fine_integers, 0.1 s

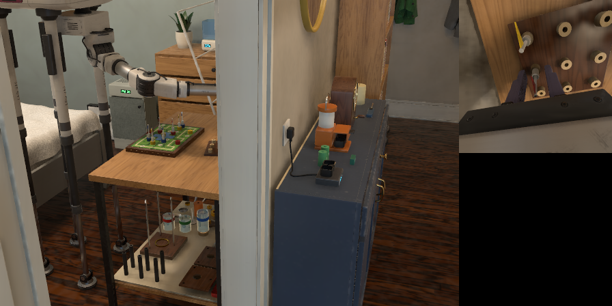R 890 -20 17, 0 0 -100, -97 -24 0, 33. Base. Camera 1566 -1974 820, -32 87 -38, 94 34 -1
89006,-1956,1721,-24767,19325,21,3287,0,0,0

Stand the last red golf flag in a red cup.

89004,-1961,1728,-24750,19342,5,2887,-4,1,0
